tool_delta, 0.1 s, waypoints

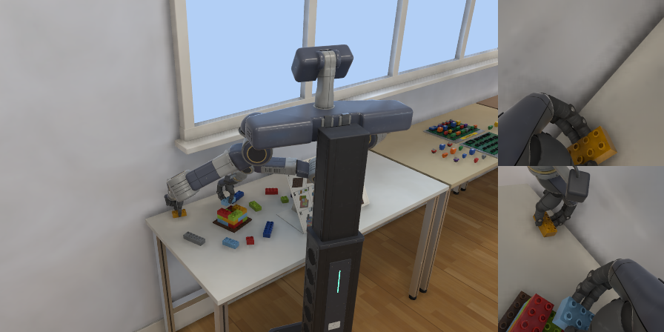R -111 1036 1699, 1 100 0, -78 1 63, 25, tips 15 26 124, 23 67 125, 6 67 125, -10 43 56, -22 42 51. L -336 1116 1727, 1 100 0, 32 0 -95, 25, tips 15 -26 124, 24 -66 125, 5 -66 125, -10 -42 56, -22 -42 51. Base. Camera 1917, 0 46 89, 100 1 0

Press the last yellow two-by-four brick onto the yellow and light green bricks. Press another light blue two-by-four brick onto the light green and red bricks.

R499499525499500500486t502533487i499485495m500482493r500500500l500500500 L500500500500500499486t503468488i498517494m500517493r500501501l500500500 B501500499
